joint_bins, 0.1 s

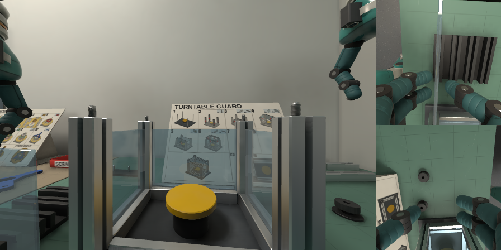R joints 137 88 -90 111 -62 98 52, 420 -273 240, 0 -1 -100, -100 0 0, 43, tips 0 -30 145, 12 30 146, -12 30 147. L joints 125 108 -86 136 -67 90 53, 329 313 159, 0 -1 -100, 100 0 0, 15, tips 0 17 145, 12 -15 146, -12 -15 146. Torso joints 423. Base. Head 6 0. Camera 191 9 179, 100 10 0, 10 -100 0

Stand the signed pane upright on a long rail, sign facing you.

128 128 128 128 128 128 128 89 128 128 128 128 128 128 128 128 128 127 128 127 128 127 127 128 30 128 128 128 128 128 128 128 128 128 128 128 128 128 128 128
